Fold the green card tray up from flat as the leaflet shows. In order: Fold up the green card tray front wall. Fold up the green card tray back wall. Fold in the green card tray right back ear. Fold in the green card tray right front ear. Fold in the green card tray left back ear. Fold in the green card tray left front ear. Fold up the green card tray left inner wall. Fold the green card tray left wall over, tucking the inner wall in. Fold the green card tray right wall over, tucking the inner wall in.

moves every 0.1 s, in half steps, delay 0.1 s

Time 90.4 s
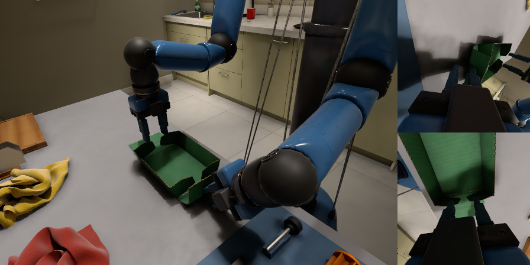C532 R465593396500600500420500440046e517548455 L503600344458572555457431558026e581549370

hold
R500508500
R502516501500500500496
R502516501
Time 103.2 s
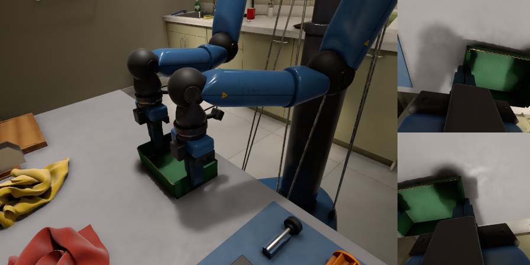C532 R465600395499600500440500580006e517549455 L493601358499600499440500580007e569548380

R499504497
R499508497
R499516497
R499524497
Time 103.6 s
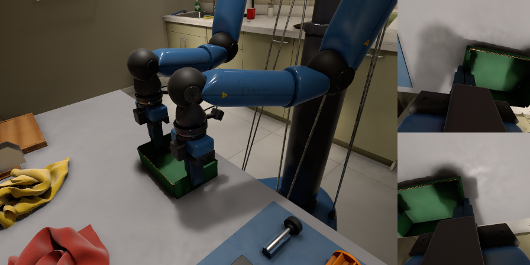C532 R465600395499600500440500580005e517548455 L493601358499600499440500580007e569548380

R499532497
R501538498
R503540499
R503540499
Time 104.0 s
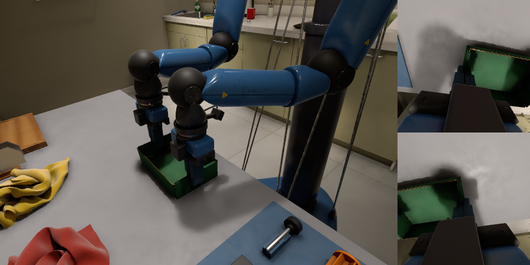C532 R465601395499600500440499580005e517548455 L493601358499600499440500580007e569548380

hold
R503538499
hold
hold
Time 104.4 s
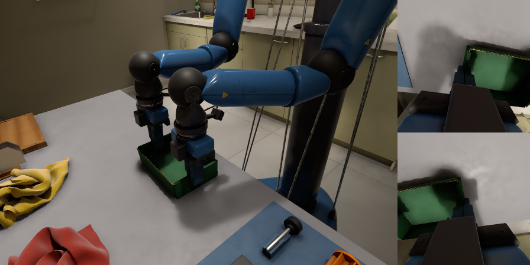C532 R465601395498600500440499580006e517548455 L493601358499600499440500580007e569548380

hold
hold
R500520500 L500516500
R496508498500500496516 L496506498502500496515
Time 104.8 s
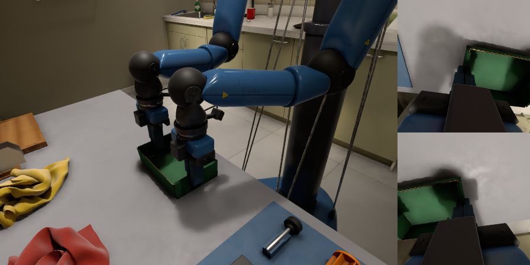C532 R465601395498600500440499580006e517549455 L493601358499600500440500580007e569548380

R496504498 L496504498
hold
hold
hold
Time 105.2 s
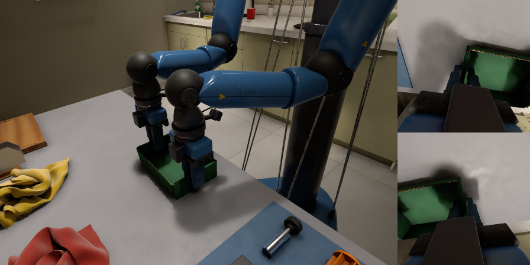C532 R464602395500600500440500580022e517549455 L492602357500600500440500580022e569548380

hold
hold
hold
hold
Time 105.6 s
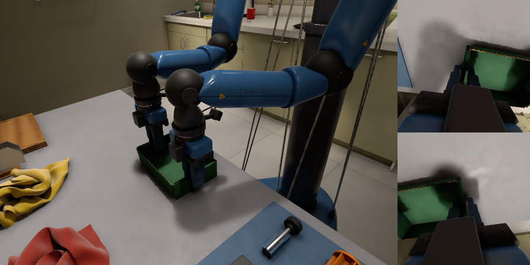C532 R464602395500600500440500580022e517549455 L492602358500600500440500580022e569548380

hold
R502500501 L502500501
R504500502 L504500502
R504500502
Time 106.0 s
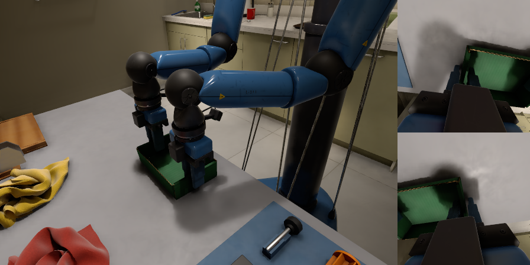C532 R465602395500600500440500580022e517549455 L492602358500600500440500580022e569548380

L501500503
hold
hold
R500460500495500506518 L500460500495500506518
